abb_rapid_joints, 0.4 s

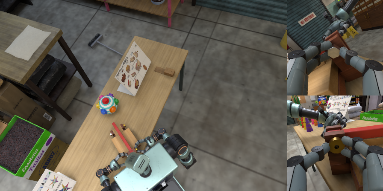R joints -18 8 91 96 -83 -14, 316 -52 103, 10 99 -6, 99 -10 -6, 18, tips 0 -17 144, 12 19 146, -12 17 146. L joints -11 6 82 97 -93 -57, 320 48 103, -3 -100 2, -79 1 -62, 13, tips 0 15 144, 12 -14 146, -12 -16 145. Torso joints 800. Base. Camera -167 3 1845, 43 -19 -88, -59 -80 -11
T_ROB_R: MoveAbsJ [-18.4,7.8,91.3,96.4,-83.3,-13.8], vmax, fine, tool0;
T_ROB_R: g_MoveTo 18.5;
T_ROB_R: Set_thumb [0.0,-17.1,143.7];
T_ROB_R: Set_index [11.5,19.5,146.0];
T_ROB_R: Set_middle [-11.5,17.4,145.6];
T_ROB_L: MoveAbsJ [-10.9,6.4,81.5,97.1,-93.2,-57.5], vmax, fine, tool0;
T_ROB_L: g_MoveTo 13.5;
T_ROB_L: Set_thumb [0.0,15.4,144.4];
T_ROB_L: Set_index [11.5,-14.3,145.6];
T_ROB_L: Set_middle [-11.5,-16.0,145.5];
Set_torso [799.8];
Set_base [0.0,0.0,0.0];

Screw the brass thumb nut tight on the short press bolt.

T_ROB_R: MoveAbsJ [-18.4,7.5,91.6,95.7,-83.4,-10.2], vmax, fine, tool0;
T_ROB_R: g_MoveTo 4.0;
T_ROB_R: Set_thumb [0.0,5.3,132.7];
T_ROB_R: Set_index [11.5,-2.2,137.1];
T_ROB_R: Set_middle [-11.5,2.1,140.3];
T_ROB_L: MoveAbsJ [-10.6,6.3,81.7,95.8,-93.3,-99.1], vmax, fine, tool0;
T_ROB_L: g_MoveTo 0.3;
T_ROB_L: Set_thumb [0.0,-8.1,133.0];
T_ROB_L: Set_index [11.5,5.0,137.0];
T_ROB_L: Set_middle [-11.5,5.7,135.7];
Set_base [0.0,-0.2,0.0];
